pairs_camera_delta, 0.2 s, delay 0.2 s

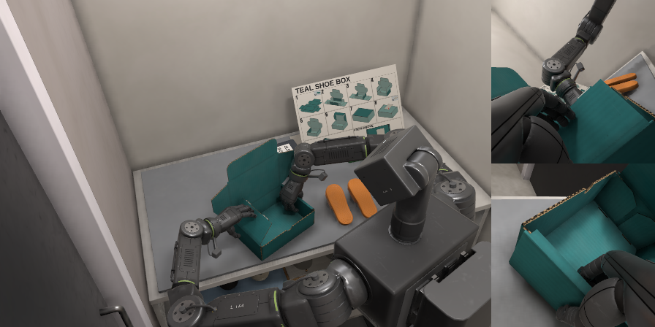R 175 148 1557, 26 59 77, -69 67 -28, 4, tips 14 31 104, 20 47 104, 3 47 102, -11 45 102, -23 47 91. L -1 192 1408, 52 33 79, -59 80 5, 66, tips 13 0 105, 17 -79 105, 3 -78 105, -11 -79 102, -24 -80 90. Base. Camera 1203, -9 -74 -67

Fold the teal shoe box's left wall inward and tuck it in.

R: position x=+1 y=+5 z=+8 rotation rx=+0.1 ry=+0.5 rz=-0.3 grip=-4 thumb thumb_x=+3 thumb_y=+33 thumb_z=-19 index index_x=-4 index_y=-16 index_z=-7 middle middle_x=+0 middle_y=-4 middle_z=-1 ring ring_x=+1 ring_y=-4 ring_z=-1 little little_x=+0 little_y=+0 little_z=+0 | L: position x=+2 y=+0 z=+4 grip=+1 thumb thumb_x=+0 thumb_y=+0 thumb_z=+0 index index_x=+1 index_y=+0 index_z=+0 middle middle_x=+0 middle_y=-1 middle_z=+1 ring ring_x=+0 ring_y=+0 ring_z=+0 little little_x=+0 little_y=+0 little_z=+0 | base forward=+0 left=+0 turn_left=+0.0
